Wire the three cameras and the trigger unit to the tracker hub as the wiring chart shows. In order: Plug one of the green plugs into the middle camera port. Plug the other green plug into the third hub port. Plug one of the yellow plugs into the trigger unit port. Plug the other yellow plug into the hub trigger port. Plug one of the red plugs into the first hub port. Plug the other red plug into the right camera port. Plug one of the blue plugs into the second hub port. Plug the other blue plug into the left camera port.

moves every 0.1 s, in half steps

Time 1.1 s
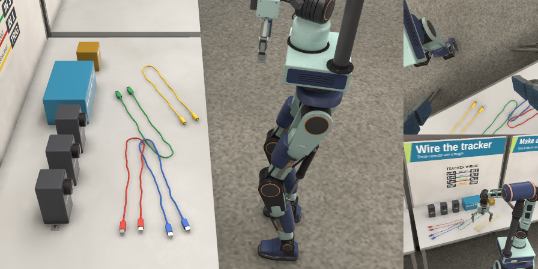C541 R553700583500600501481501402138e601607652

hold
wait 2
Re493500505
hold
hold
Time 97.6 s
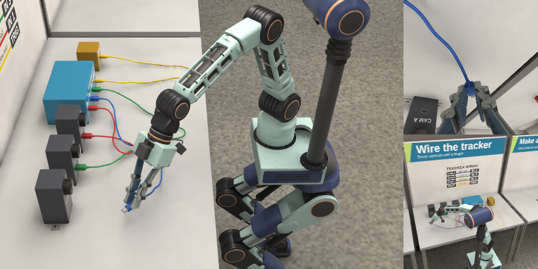C541 R463760484463585461572500431015e548674570

R423512511500564502500
R427516509500562502500
R429518510500562502500
R437522509502554502500
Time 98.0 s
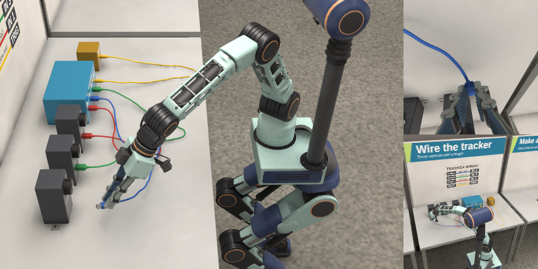C541 R445763486448584485528500404015e544680556

R450522507502546502500
R465518504500532502500
R477514502500522500500
R483510503500512500500
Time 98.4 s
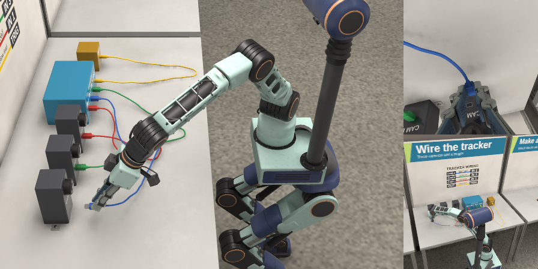C541 R438767487446584497506501400015e541688545

R487508502
R491506503
R496504501
R498502500
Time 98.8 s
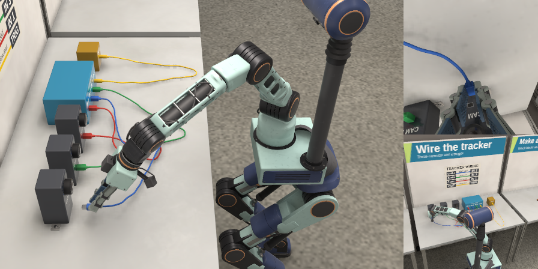C541 R436768488446584498505500400015e539689544

hold
hold
hold
R491498505
R482496509
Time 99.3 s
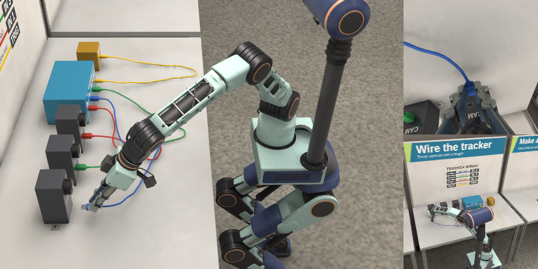C541 R435768488446584498505500400015e539689544

R476494512
R473494514502502502500
R476498512
R481504507
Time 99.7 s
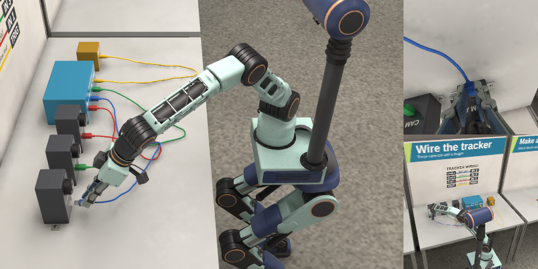C541 R430767491445584499504501400015e536690545

R483506503
R486506500
R488504500
R488504500
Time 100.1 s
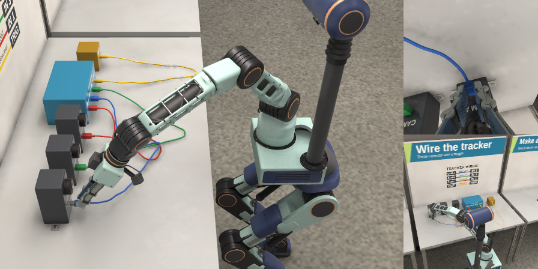C541 R427768491445584499504501400015e534692544

R486502500
R486500500
R488500498
hold
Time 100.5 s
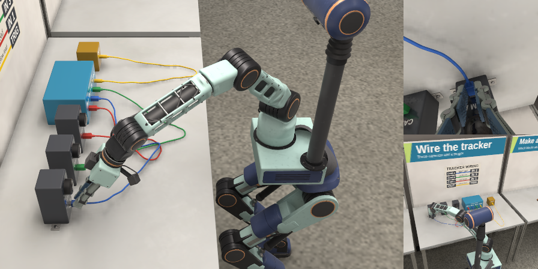C541 R424768491446584499504501400015e532694544

hold
R488500498
R482500499
R476500498
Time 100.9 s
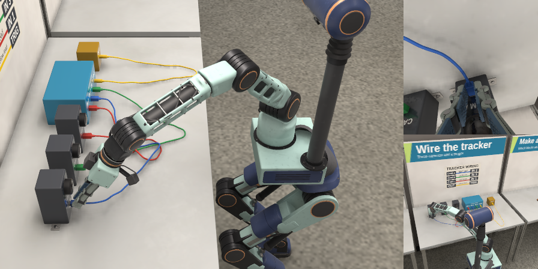C541 R424768491446584499504501400015e531695543

R470500499
hold
hold
R478502498
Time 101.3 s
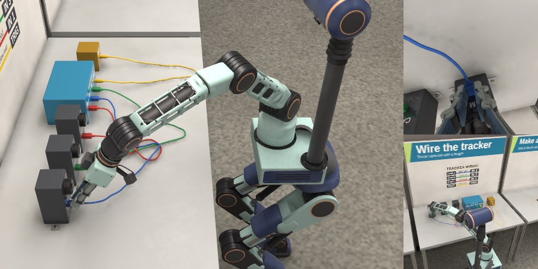C541 R423768491447585499504502400015e529696543

R482502499
R492502499
R504502501
R506500501
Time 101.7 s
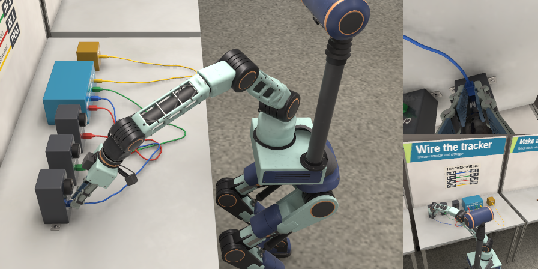C541 R423768491445583498504501400015e531694543

hold
R504500501500500500500
hold
hold
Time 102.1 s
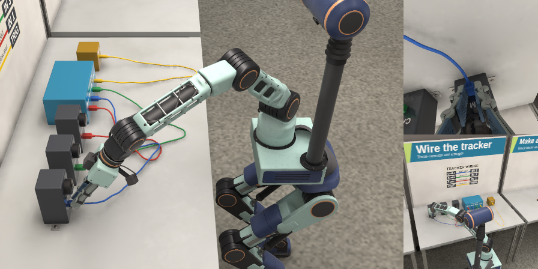C541 R423768491444583498505501400015e531694544

R502500500500500498521
hold
hold
R500500498
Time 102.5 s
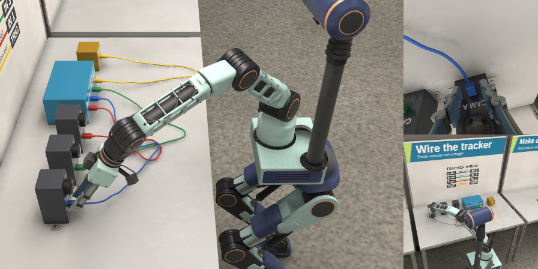C541 R423768491445584498505501400036e531694544

hold
R500500500
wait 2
R514486502
R530466505
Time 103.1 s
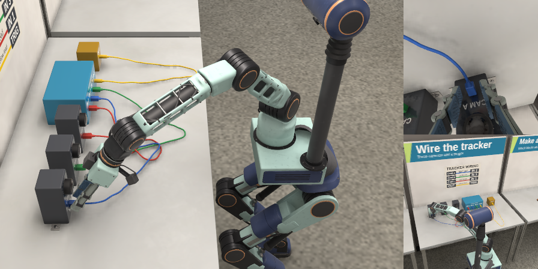C541 R424767491445584498505501400036e532693544

R551442511
R564432519
R568426530
R566426538
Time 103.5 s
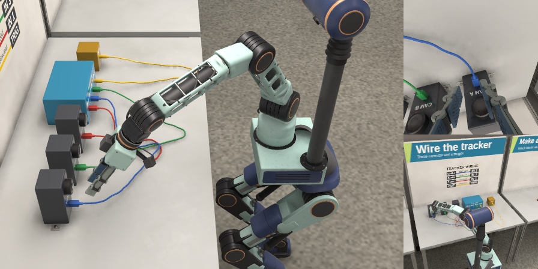C541 R435755494445583498505500400036e543683552

R567426546
R562430550
R554438550
R548448549
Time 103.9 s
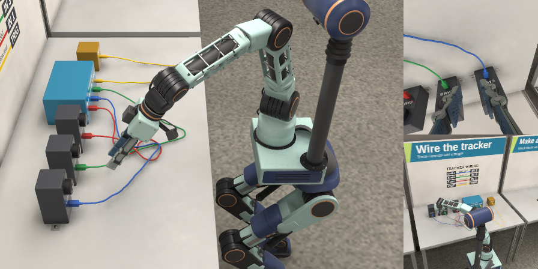C541 R451738505445583497505500400036e554673566

R534462539
R522474526
R513484517
R508490510
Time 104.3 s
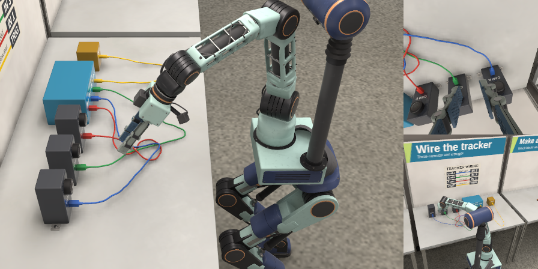C541 R456732512445583498505501400036e559670573

R505494505
hold
R502498502
hold
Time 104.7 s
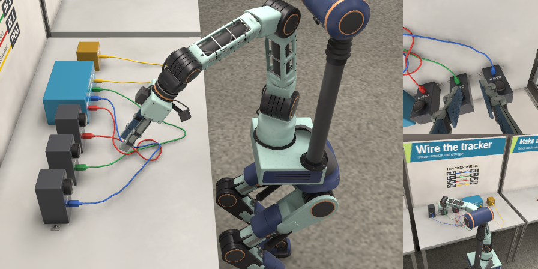C541 R457731512445584498505501400036e559670574

hold
hold
hold
hold
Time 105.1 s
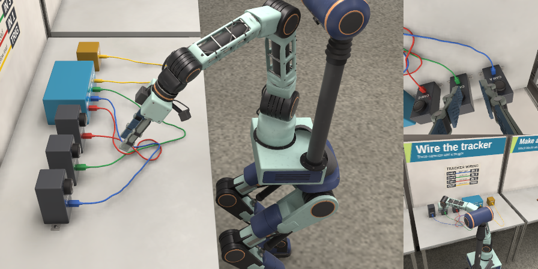C541 R457731512445584498505501400036e559670574

hold
hold
hold
hold
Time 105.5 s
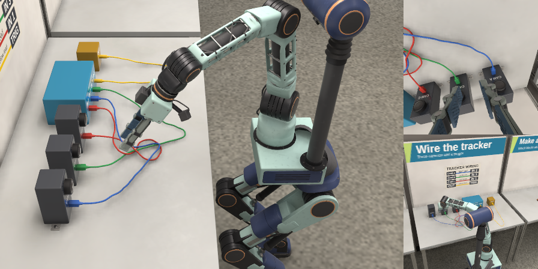C541 R457731512445584498505501400036e559670574

done
